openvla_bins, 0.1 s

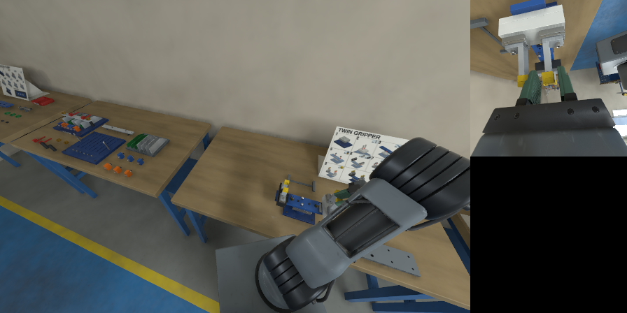R 416 173 619, -56 43 71, -31 69 -65, 31. Base. Head -10 46. Camera 763, 0 -69 -72

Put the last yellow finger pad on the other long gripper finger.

128 122 122 128 128 128 85 128 128 128 128 128
